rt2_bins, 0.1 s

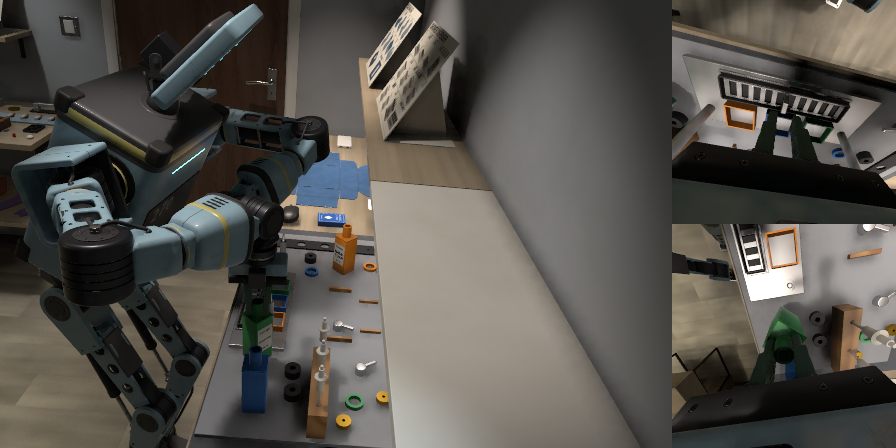R 409 -234 166, 0 1 -100, 96 26 0, 23. L 333 -42 82, 26 4 -97, -18 98 -1, 20. Base. Camera 692 -1065 831, -15 87 -47, 97 21 8

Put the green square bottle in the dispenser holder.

0 121 135 132 128 128 109 254 133 137 137 128 128 128 200 128 128 128
